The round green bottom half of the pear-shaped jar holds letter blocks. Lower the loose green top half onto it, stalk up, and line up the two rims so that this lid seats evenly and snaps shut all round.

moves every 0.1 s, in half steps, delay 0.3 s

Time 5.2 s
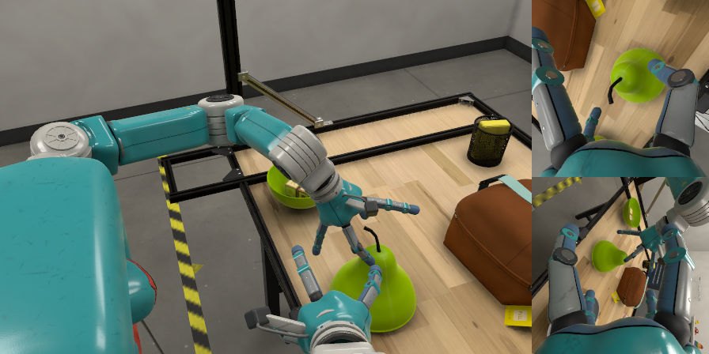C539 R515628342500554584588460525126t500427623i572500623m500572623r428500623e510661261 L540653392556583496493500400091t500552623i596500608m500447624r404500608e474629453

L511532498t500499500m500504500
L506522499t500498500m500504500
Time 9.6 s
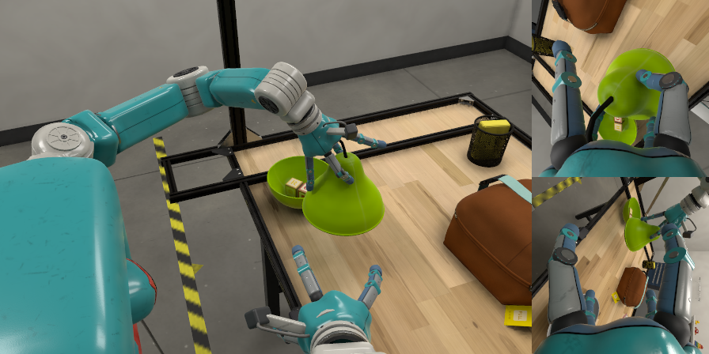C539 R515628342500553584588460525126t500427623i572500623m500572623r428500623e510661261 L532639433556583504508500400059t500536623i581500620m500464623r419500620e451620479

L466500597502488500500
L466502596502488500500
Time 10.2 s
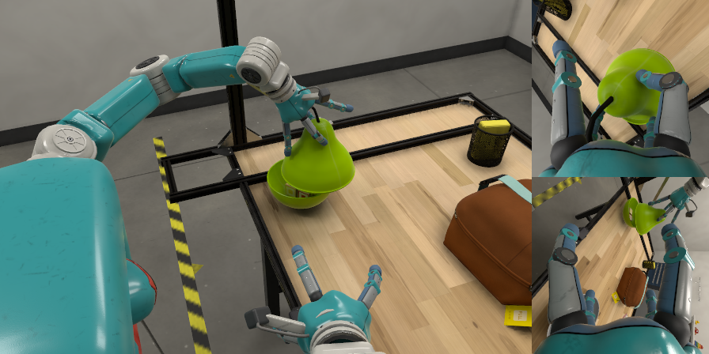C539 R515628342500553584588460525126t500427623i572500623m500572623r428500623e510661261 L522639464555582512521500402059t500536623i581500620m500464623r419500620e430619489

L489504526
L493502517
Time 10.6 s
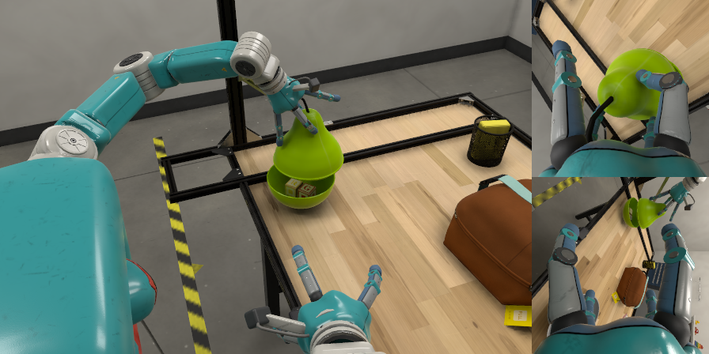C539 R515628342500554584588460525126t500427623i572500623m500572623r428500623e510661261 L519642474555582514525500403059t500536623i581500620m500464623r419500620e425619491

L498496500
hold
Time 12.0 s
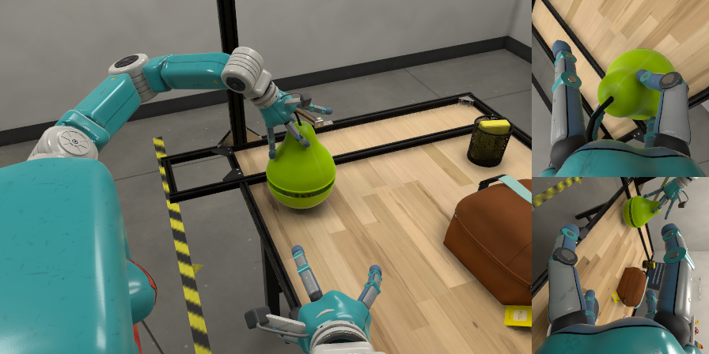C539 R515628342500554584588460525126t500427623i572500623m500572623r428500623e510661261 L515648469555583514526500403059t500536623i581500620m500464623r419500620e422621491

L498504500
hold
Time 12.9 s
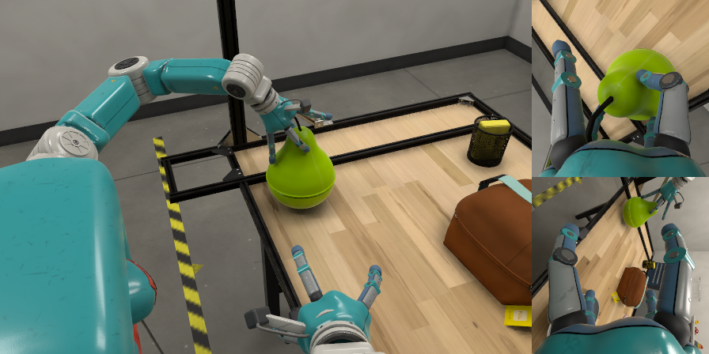C539 R515628342500553584588460525126t500427623i572500623m500572623r428500623e510661261 L515651469555582514525500403059t500536623i581500620m500464623r419500620e421622491

L498524500
hold
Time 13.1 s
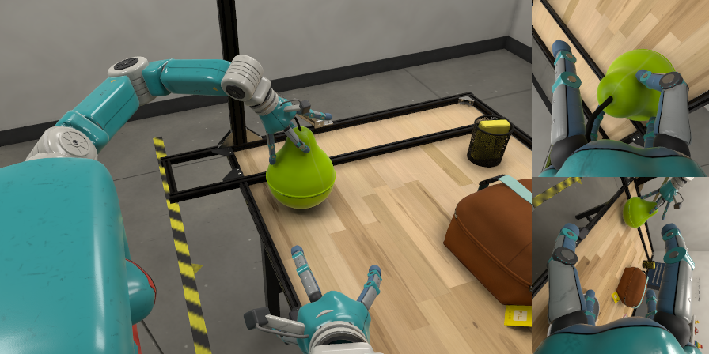C539 R514628341500553585588460525126t500427623i572500623m500572623r428500623e510661261 L515651469556582515525500403059t500536623i581500620m500463623r419500620e421622491

L498524500
R502496502
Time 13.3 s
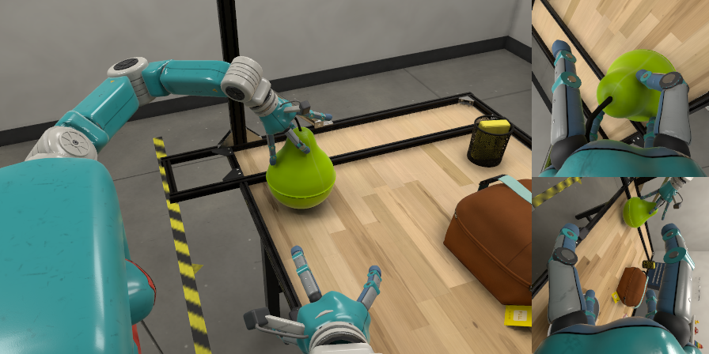C539 R514628341500553585588460525126t500427623i572500623m500572623r428500623e510661261 L515651469556581515525500403060t500536623i581500620m500463622r419500620e421622491

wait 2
L498512502
L498500502
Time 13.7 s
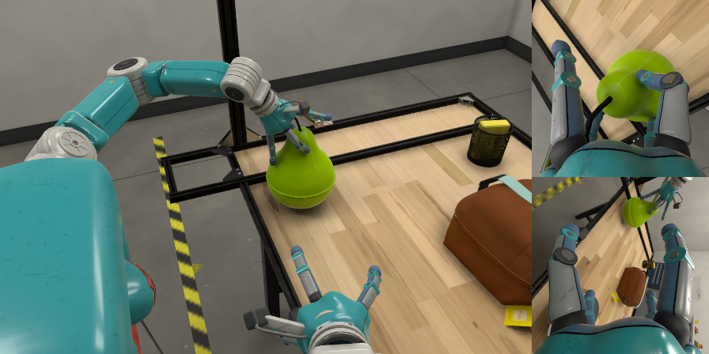C539 R514628341500553585588460525126t500427623i572500623m500572623r428500623e510661261 L515651469556581515525500403060t500536622i582500620m500463622r418500620e421622491

L498494500
L498490500
L498486500
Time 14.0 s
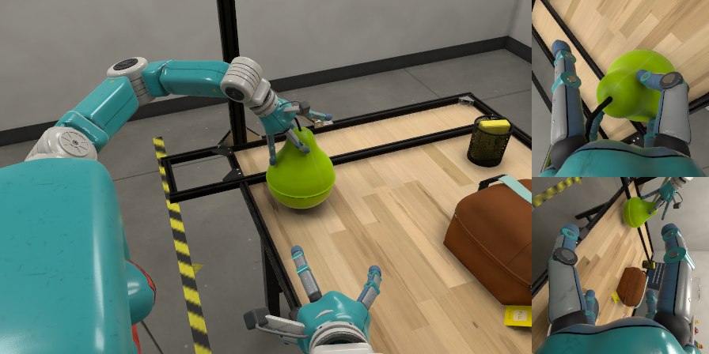C539 R515628342500553585588460525126t500427623i572500623m500572623r428500623e510661261 L515651469556582515525500403059t500536622i582500620m500463623r418500620e421622491

L500482500
hold
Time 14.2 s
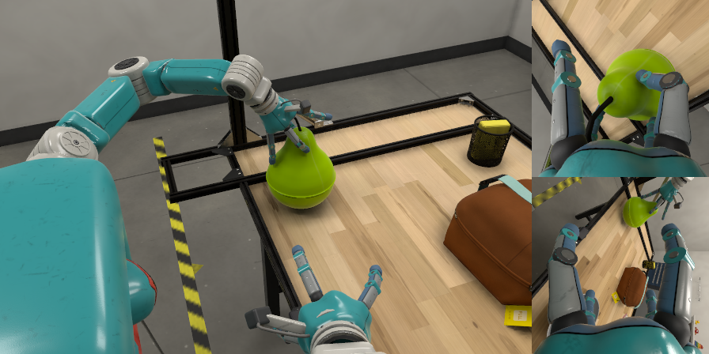C539 R515628342500554584588460525126t500427623i572500623m500572623r428500623e510661261 L515651469555582514525500403059t500536622i582500620m500463623r418500620e421622491

L498488500
hold
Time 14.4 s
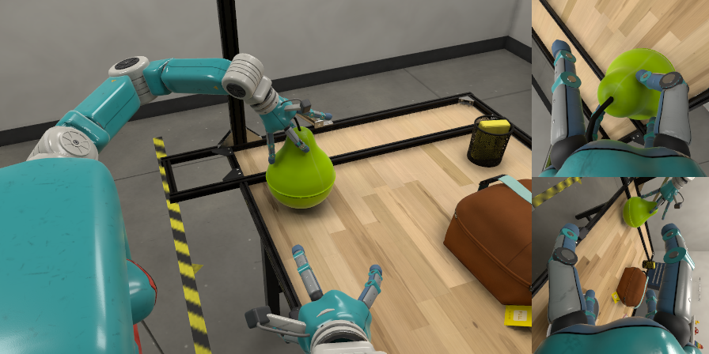C539 R515628342500554584588460525126t500427623i572500623m500572623r428500623e510661261 L515650469554583514525500403059t500536622i582500620m500464623r418500620e421622491

hold
hold
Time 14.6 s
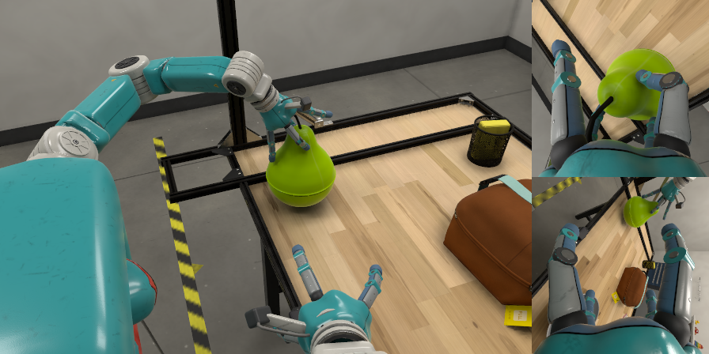C539 R515628342500554584588460525126t500427623i572500623m500572623r428500623e510661261 L515649469554583514525500403059t500536622i582500620m500464623r418500620e422621491

hold
hold
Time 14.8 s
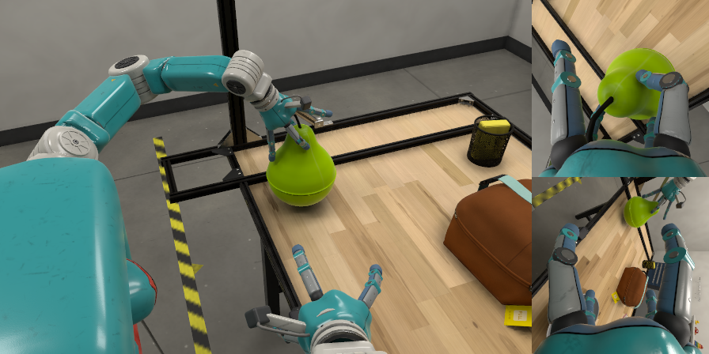C539 R515628342500554584588460525126t500427623i572500623m500572623r428500623e510661261 L515649469555583514525500403059t500536622i582500620m500464623r418500620e422621491

L498500498
L498506500
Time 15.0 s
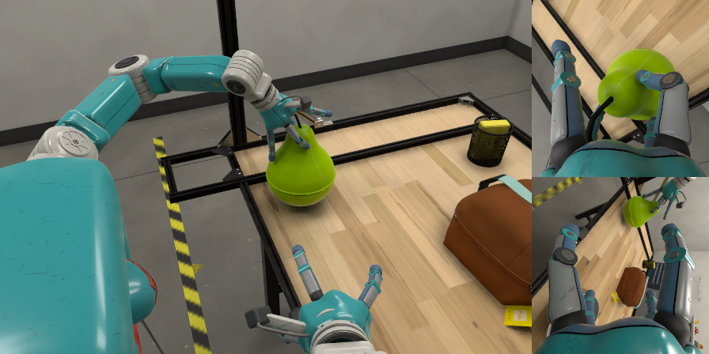C539 R515628342500554584588460525126t500427623i572500623m500572623r428500623e510661261 L515649469555583514525500403059t500536622i582500620m500464623r418500620e422621491

L498508500
L498504500t500480494i502500499m500529490r498500499
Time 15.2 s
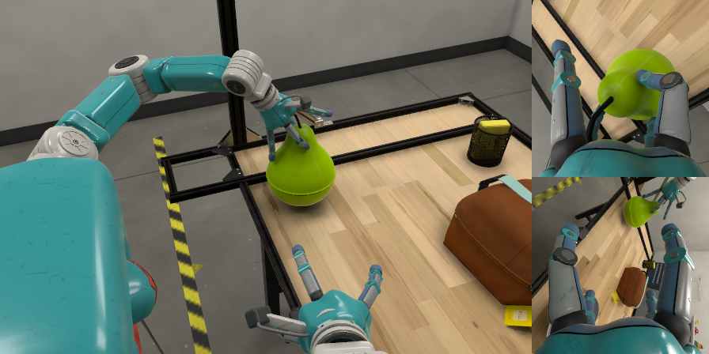C539 R515628342500554584588460525126t500427623i572500623m500572623r428500623e510661261 L515649469555583514525500403059t500536622i582500620m500464623r418500620e422621491

L498500498t500493499i501500500m500511498r499500500
Lt500501500m500499500
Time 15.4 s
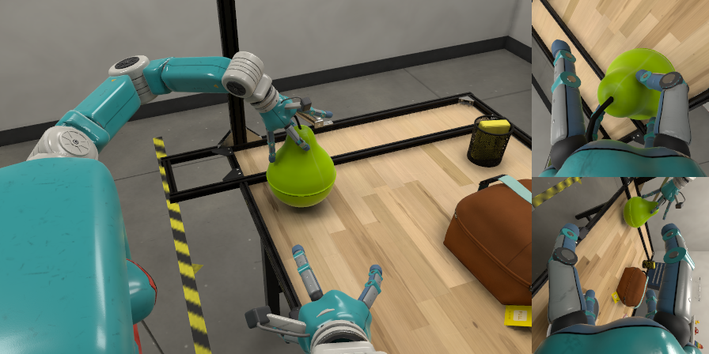C539 R515628342500554584588460525126t500427623i572500623m500572623r428500623e510661261 L515650469555583514525500403059t500536622i582500620m500464623r418500620e421621491

Lt500502500m500498500
Lt500503500i499500500m500497500r501500500
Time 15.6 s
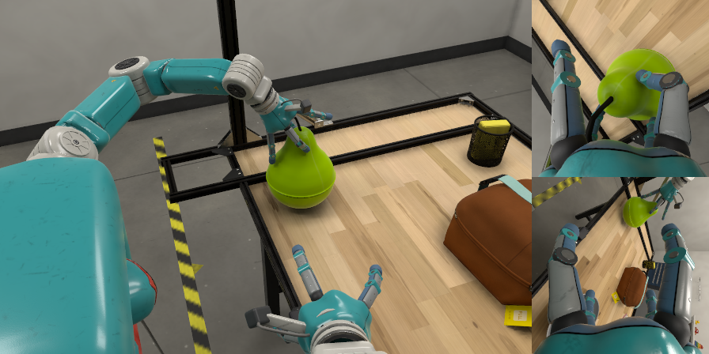C539 R515628342500554584588460525126t500427623i572500623m500572623r428500623e510661261 L515651469555583514525500403059t500536623i582500620m500463623r418500620e421622491

Lt500503500i499500501m500497500r501500501
Lt500507500i507500495m500492500r493500495
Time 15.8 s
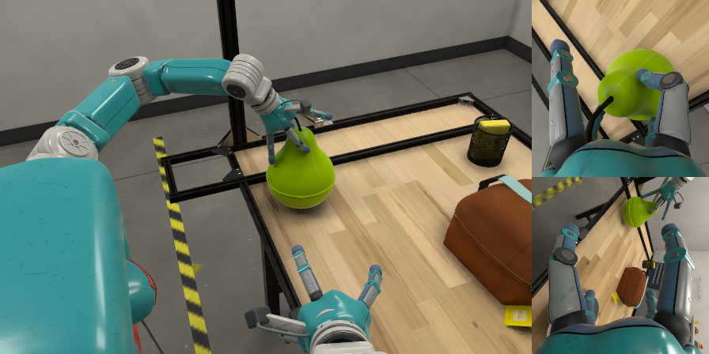C539 R515628342500554584588460525126t500427623i572500623m500572623r428500623e510661261 L515651469555582514525500403063t500538623i582500619m500462623r418500619e421622491

L498496500i511500493m500494500r489500493
Li511500492r489500492
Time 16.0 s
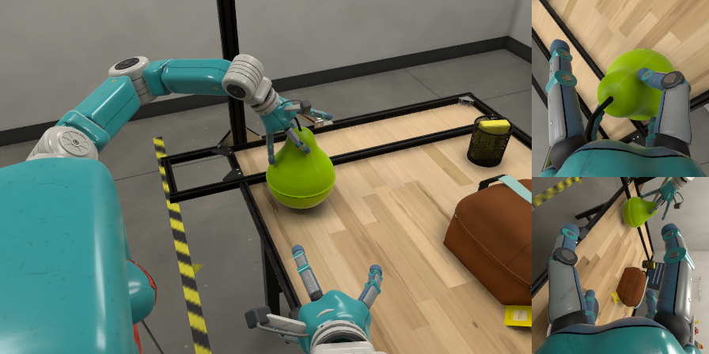C539 R515628342500554584588460525126t500427623i572500623m500572623r428500623e510661261 L515651469555583514525500403066t500540623i581500620m500460623r419500620e421622491

Li508500493r492500493
L498494500t500504500i505500495m500496500r495500495
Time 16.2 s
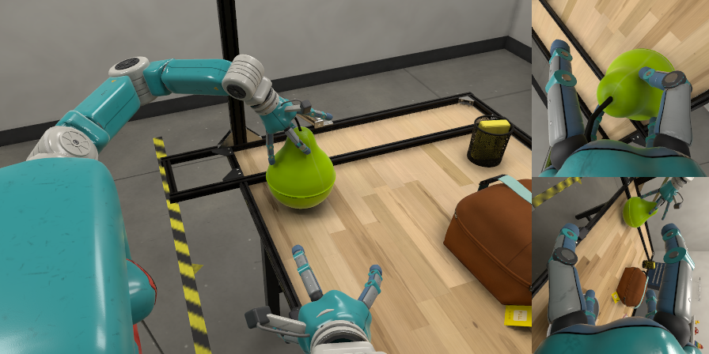C539 R515628342500554584588460525126t500427623i572500623m500572623r428500623e510661261 L515651469555583514525500403074t500544623i585500618m500456623r415500618e421622491

L494486499t500512500m500488500
L492476497t500518500m500480500
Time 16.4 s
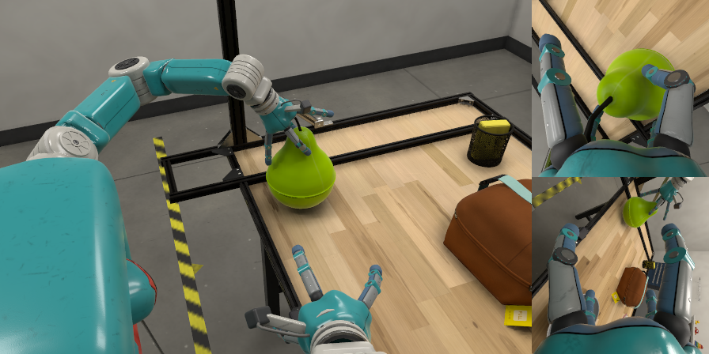C539 R515628342500554584588460525126t500427623i572500623m500572623r428500623e510661261 L515651469555583514525500403078t500546623i590500613m500454623r410500613e421622491

L487462496t500522500m500480501
L483450495t500516500m500484500
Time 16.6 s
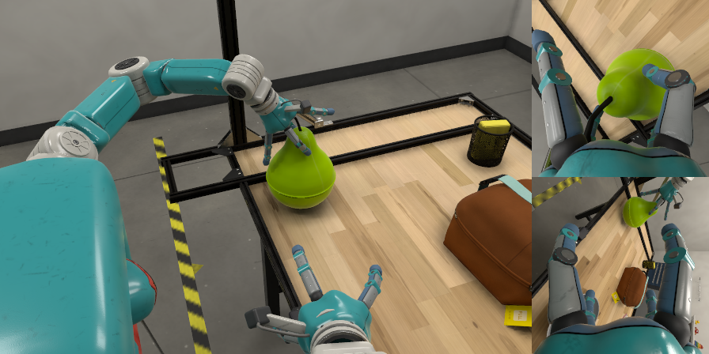C539 R515628342500554584588460525126t500427623i572500623m500572623r428500623e510661261 L515651469555583514525500403080t500547623i593500612m500453623r407500612e421622491

L477438494t500507500
L475430493t500502500
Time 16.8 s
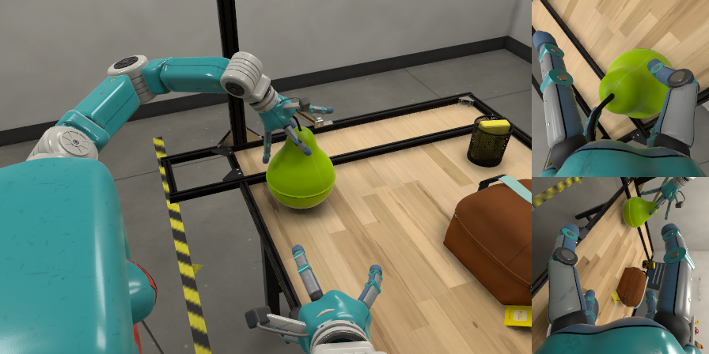C539 R515628342500554584588460525126t500427623i572500623m500572623r428500623e510661261 L514648469555583514525500403108t500561623i592500612m500439624r408500612e421620491

L467424492
L459426489
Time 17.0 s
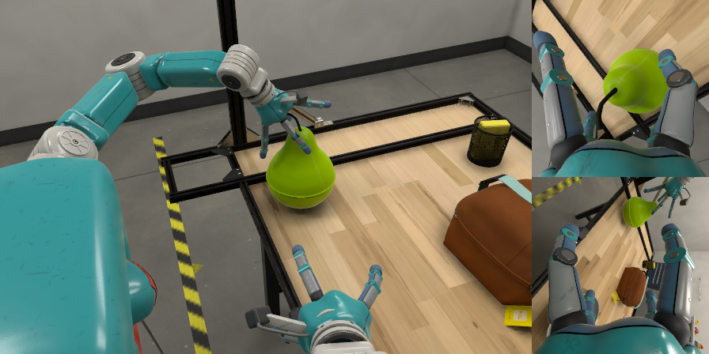C539 R515628342500554584588460525126t500427623i572500623m500572623r428500623e510661261 L512643468555582514525500403126t500572623i592500612m500429624r408500612e420617492

L454432486
L452444487
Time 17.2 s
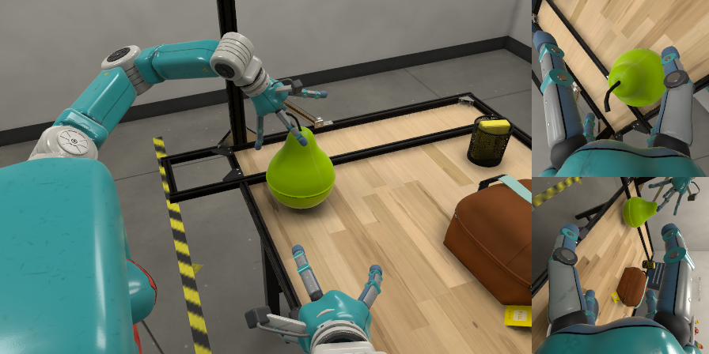C539 R515628342500554584588460525126t500427623i572500623m500572623r428500623e510661261 L509635467555582514525500403126t500573623i592500612m500427623r408500612e418613492

L457460488
L467474492
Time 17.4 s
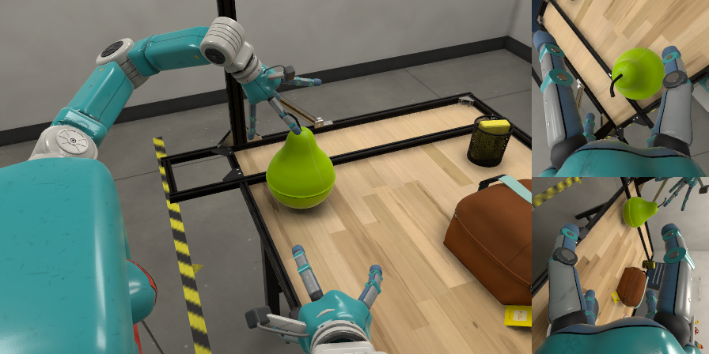C539 R515628342500554584588460525126t500427623i572500623m500572623r428500623e510661261 L504628466555582514525500403126t500573623i592500612m500427623r408500612e415609492

L483486495
hold
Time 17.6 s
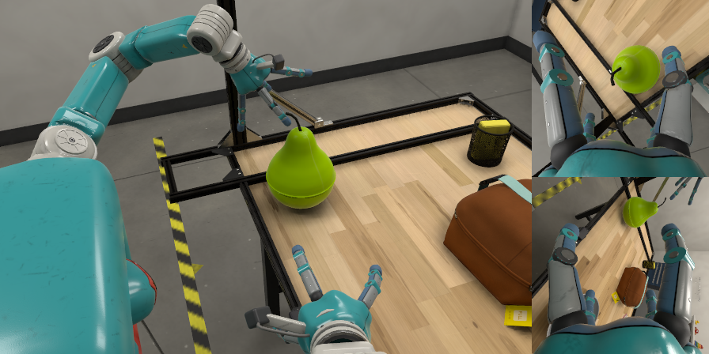C539 R515628342500554584588460525126t500427623i572500623m500572623r428500623e510661261 L500624465555582514525500403126t500573623i592500612m500427623r408500612e414607492

hold
hold
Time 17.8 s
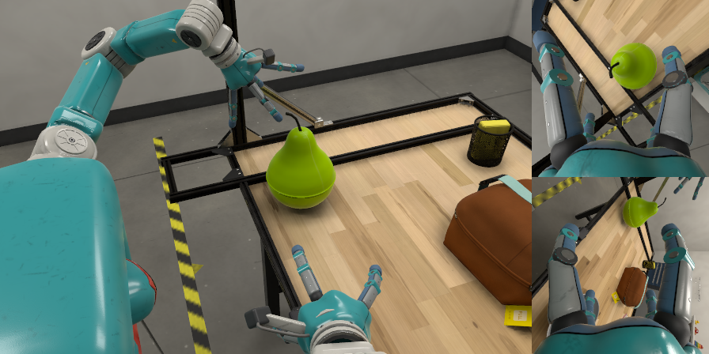C539 R515628342500554584588460525126t500427623i572500623m500572623r428500623e510661261 L496621464555582514525500403126t500573623i592500612m500427623r408500612e410605491

hold
hold
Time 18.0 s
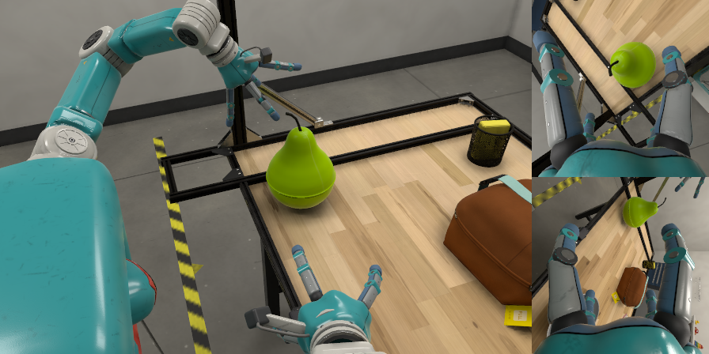C539 R515628342500554584588460525126t500427623i572500623m500572623r428500623e510661261 L496620464555582514525500403126t500573623i592500612m500427623r408500612e410605491

hold
hold
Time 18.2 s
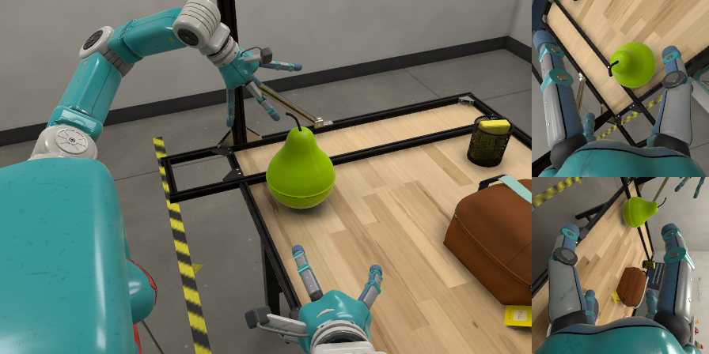C539 R515628342500554584588460525126t500427623i572500623m500572623r428500623e510661261 L496621464555583514525500403126t500573623i592500612m500427623r408500612e410605491

hold
hold
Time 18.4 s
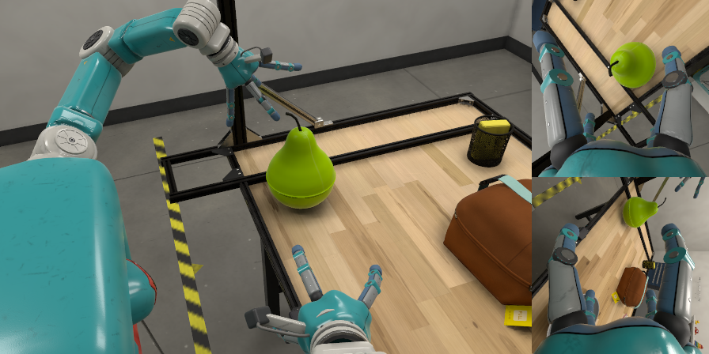C539 R515628342500554584588460525126t500427623i572500623m500572623r428500623e510661261 L496621464555583514525500403126t500573623i592500612m500427623r408500612e410605491

hold
hold
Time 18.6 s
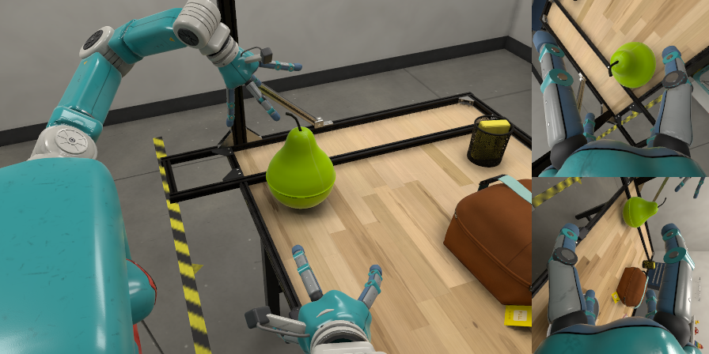C539 R515628342500554584588460525126t500427623i572500623m500572623r428500623e510661261 L496621464555583514525500403126t500573623i592500612m500427623r408500612e411605491

hold
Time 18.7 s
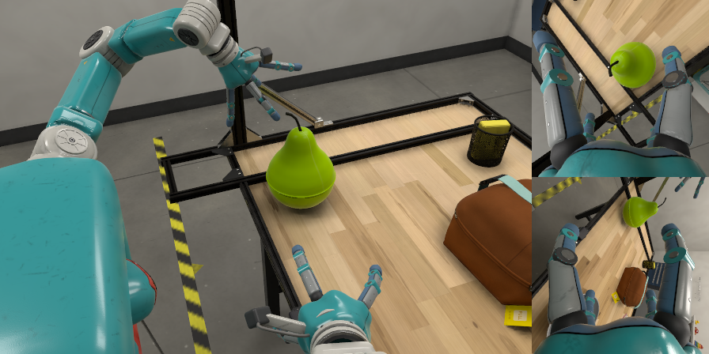C539 R515628342500554584588460525126t500427623i572500623m500572623r428500623e510661261 L496621464555583514525500403126t500573623i592500612m500427623r408500612e411605491

hold
hold
hold
hold
hold
hold
hold
hold
hold
hold
hold
hold
hold
hold
hold
hold
hold
hold
hold
hold
hold
hold
hold
hold
hold
hold
hold
hold
hold
hold
hold
hold
hold
hold
hold
hold
hold
hold
hold
hold
hold
hold
hold
hold
hold
hold
hold
hold
hold
hold
hold
hold
hold
hold
hold
hold
hold
hold
hold
hold
hold
hold
hold
hold
hold
hold
hold
hold
Li503500497r497500497
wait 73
done
